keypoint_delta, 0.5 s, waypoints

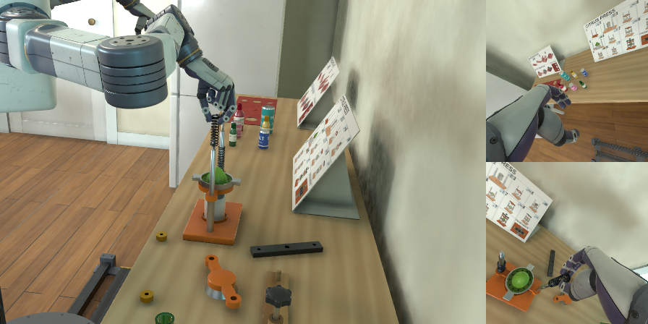R -42 315 1032, 1 100 1, 99 -1 -11, 11, tips 14 32 124, 24 58 125, 6 59 126, -11 43 56, -22 42 51. L -293 254 1604, 0 100 1, -90 0 -43, 52, tips 15 -13 124, 24 -80 125, 7 -80 125, -10 -40 66, -21 -39 60. Base. Camera 636, 2 38 93, 100 -7 0

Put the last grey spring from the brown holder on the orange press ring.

R498512498511500499489500501t501515495i498492497m500492497r500500500l500500500 L500500501495500496503501500t500500500i500500500m500500500r500500500l500500500 B500500500
